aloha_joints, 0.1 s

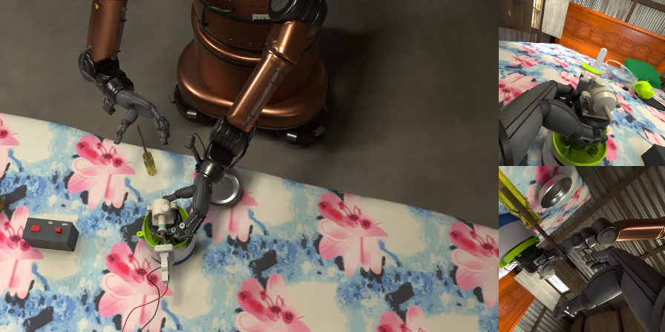R joints -3 81 -34 81 -53 -89 -67, 636 -102 190, 97 26 0, -26 97 0, 81, tips 12 -11 103, 18 89 104, 3 90 105, -11 90 102. L joints 6 101 22 34 -26 -22 53, 772 -5 137, 56 -75 -35, -81 -59 -1, 56, tips 13 -3 106, 18 -71 105, 4 -72 105, -11 -76 102. Torso joints 7. Camera 1172 264 1273, -44 -11 -89, -25 97 1
[0.113, 1.765, 0.383, 0.599, -0.451, -0.390, 0.930, 0.69, 0.013, -0.003, 0.106, 0.018, -0.071, 0.105, 0.004, -0.072, 0.105, -0.011, -0.076, 0.102, -0.051, 1.406, -0.588, 1.411, -0.923, -1.553, -1.168, 1.00, 0.012, -0.011, 0.103, 0.018, 0.089, 0.104, 0.003, 0.090, 0.105, -0.011, 0.090, 0.102, 0.007]

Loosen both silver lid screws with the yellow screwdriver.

[0.113, 1.765, 0.384, 0.599, -0.451, -0.388, 0.931, 0.51, 0.015, -0.045, 0.098, 0.017, -0.045, 0.101, 0.004, -0.059, 0.103, -0.010, -0.070, 0.102, -0.062, 1.380, -0.616, 1.563, -0.917, -1.656, -1.237, 1.00, 0.012, -0.011, 0.103, 0.018, 0.089, 0.104, 0.003, 0.089, 0.105, -0.010, 0.090, 0.102, 0.007]
